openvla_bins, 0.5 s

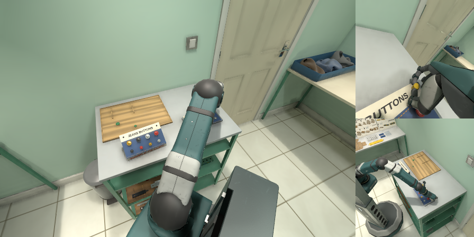R 225 -56 1074, -16 59 79, 61 -57 55, 1, tips 15 34 105, 24 56 108, 7 45 63. Base. Head -60 46. Camera 748, 0 -70 -72

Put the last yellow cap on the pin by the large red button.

128 130 129 127 129 127 0 128 128 128 128 128 128 128 128 128 128 128 128 128 128
